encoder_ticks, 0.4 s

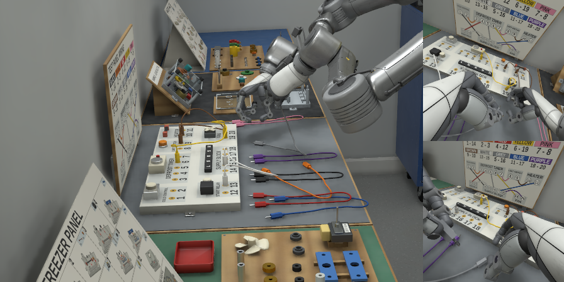R joints 42 59 -69 116 31 -40 81, 599 -141 69, -8 42 -90, 98 18 0, 12, tips 16 31 122, 18 71 124, 7 47 80, -11 43 71. L joints 55 33 -75 126 23 -81 151, 544 -80 159, 8 -74 -67, -82 -43 37, 0, tips 17 -39 134, 17 -61 136, 7 -48 68, -11 -47 60. Torso joints 804. Base. Camera 665 1831 734, 3 -94 -34, -100 -2 -5
2531,2719,1259,3370,2403,1598,2969,12,16,31,122,18,71,124,7,47,80,-11,43,71,2673,2421,1200,3478,2304,1130,3764,0,17,-39,134,17,-61,136,7,-48,68,-11,-47,60,804,0,0,2048

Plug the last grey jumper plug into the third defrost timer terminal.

2747,2734,1047,3297,2720,1774,2588,12,16,31,122,18,71,124,7,47,80,-11,43,71,2673,2421,1200,3479,2304,1130,3764,0,22,-75,116,25,-23,115,7,-48,68,-11,-47,60,804,0,0,2048
